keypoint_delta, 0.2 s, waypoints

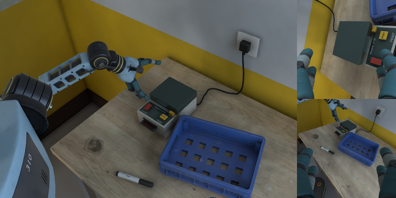R 4 598 260, -1 45 89, 99 -14 8, 112, tips 19 -66 131, 19 66 131, -19 66 131, -19 -66 131. L -73 765 839, 62 74 25, -37 56 -74, 112, tips 19 66 131, 19 -66 131, -19 -66 131, -19 66 131. Camera 963, -7 72 69, 100 9 0

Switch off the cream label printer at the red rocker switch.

R500500500500500499500500499 L497533495511497519500480511t500500500i500500500m500500500r500500500
